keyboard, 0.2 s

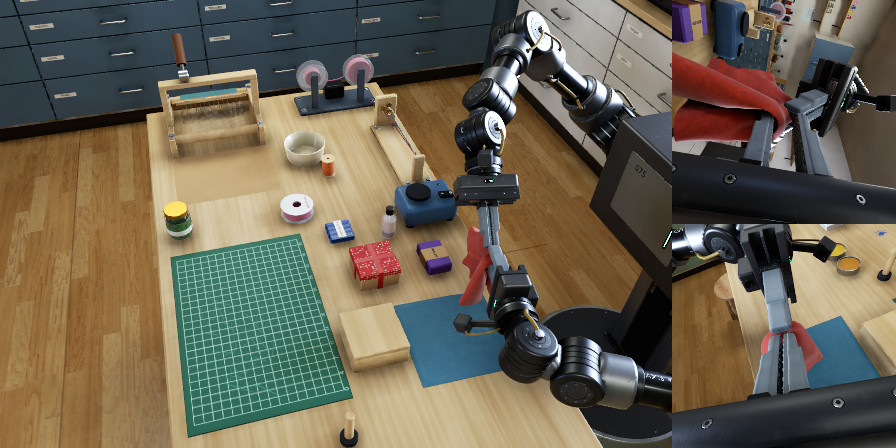R 282 779 793, 4 56 -83, -100 0 -5, 2. L 283 791 761, -5 3 100, 0 -100 3, 20. Camera 1816, 0 68 73, 100 0 0

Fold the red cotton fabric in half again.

L> x2
